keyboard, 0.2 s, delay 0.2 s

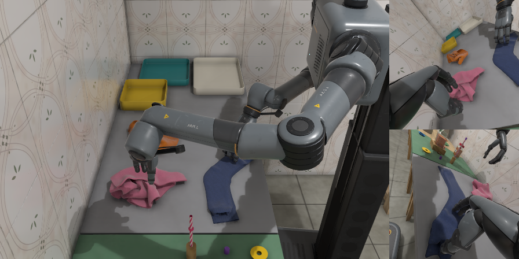R 174 882 1105, 0 100 0, -70 0 -71, 81, tips 17 -2 124, 28 96 125, 6 96 125, -17 96 121. L -128 732 816, 0 100 1, 24 1 -97, 36, tips 17 -21 123, 26 -73 125, 6 -73 125, -15 -73 121. Base. Camera 1734, 0 58 82, 100 0 0

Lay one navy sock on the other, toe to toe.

R> f2 x18 thumb 0 2 0 ring 0 -3 0 L> x1
